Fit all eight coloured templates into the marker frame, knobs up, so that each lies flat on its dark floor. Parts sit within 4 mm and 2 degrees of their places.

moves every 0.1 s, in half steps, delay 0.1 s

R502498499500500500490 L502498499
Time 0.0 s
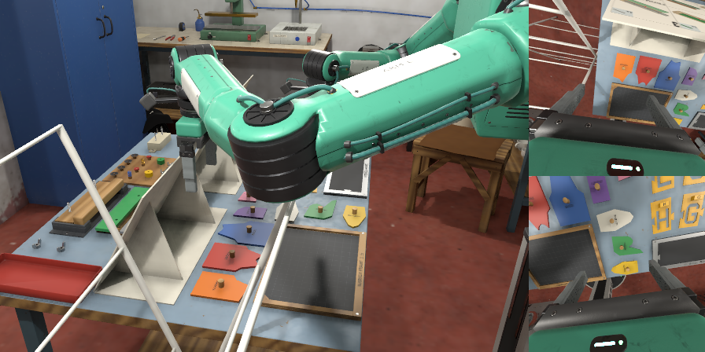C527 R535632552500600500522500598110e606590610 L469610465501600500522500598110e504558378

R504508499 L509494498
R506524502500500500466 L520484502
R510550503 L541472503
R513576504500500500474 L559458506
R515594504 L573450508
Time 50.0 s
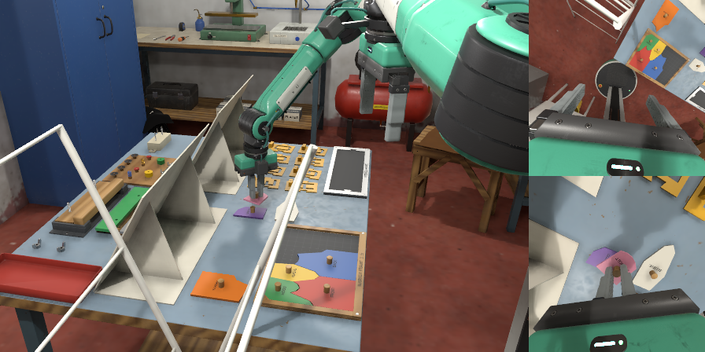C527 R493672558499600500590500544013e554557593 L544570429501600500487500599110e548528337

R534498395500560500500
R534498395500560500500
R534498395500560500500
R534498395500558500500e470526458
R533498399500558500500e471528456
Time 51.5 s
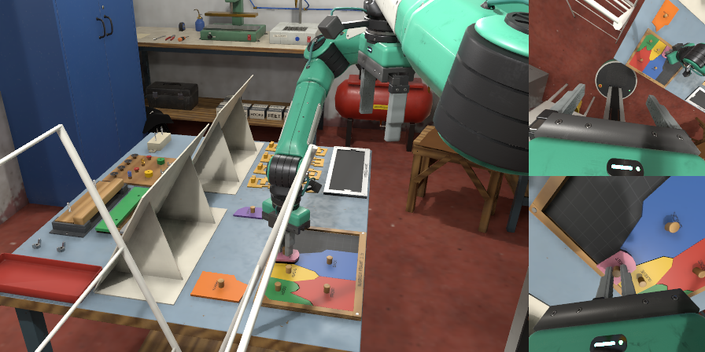C527 R511678497500600500574500433013e542575571 L544570429501600500487500599110e548528337

R501504502
R501506502
R502506501
R502506499
R502506499
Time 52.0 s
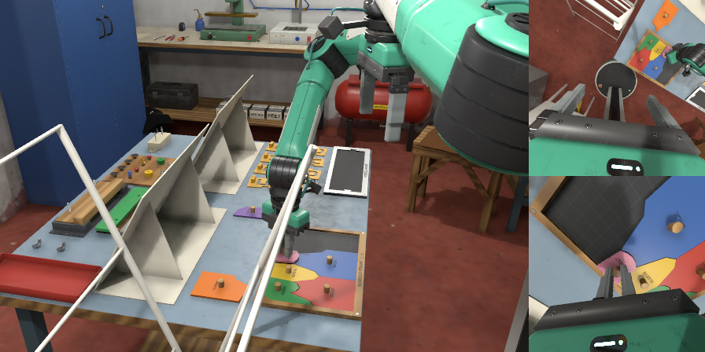C527 R511680498500600501573501432013e542576571 L544570428501600500487500599110e548528337

R502504499
R502504499
hold
hold
hold
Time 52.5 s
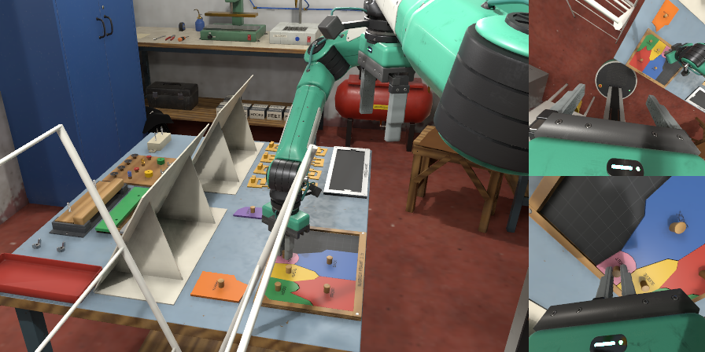C527 R511681498500600501573501432013e542577570 L544570428501600500487500599110e548528337

hold
hold
R502500501
hold
hold
R502500501500500500523
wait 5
R502480501
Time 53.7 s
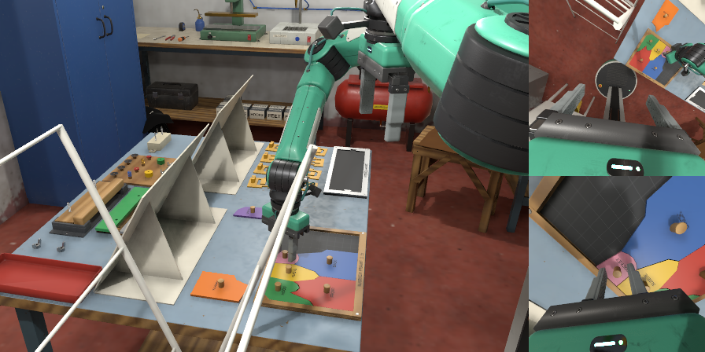C527 R511681498500600501573501432036e542577570 L544570428501600500487500599110e548528337

R501464504
R503454528500498500500
R507456558
R509468579500496500500
R509486592500496500500
